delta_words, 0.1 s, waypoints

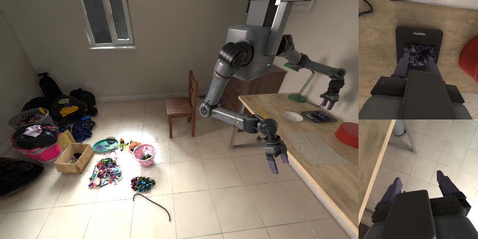R 499 644 474, 34 82 -46, -81 0 -59, 94. L 1245 697 1105, 21 98 0, 1 0 -100, 48. Base. Camera 1607, 0 60 80, 100 0 0

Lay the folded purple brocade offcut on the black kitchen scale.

R right 0 tipaway 0 L left 3 away 10 tipaway 0 B502500495
